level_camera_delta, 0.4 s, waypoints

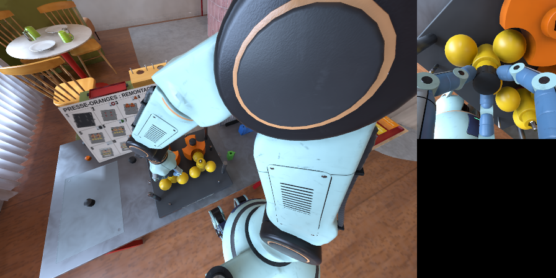R -158 555 191, 0 100 0, 71 0 70, 28, tips 0 -22 146, 20 11 145, -18 11 146. Base. Camera 1489, 0 85 53, 100 0 0

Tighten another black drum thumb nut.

R500501499500570500485t500506498i491496496m508494496 B500500500
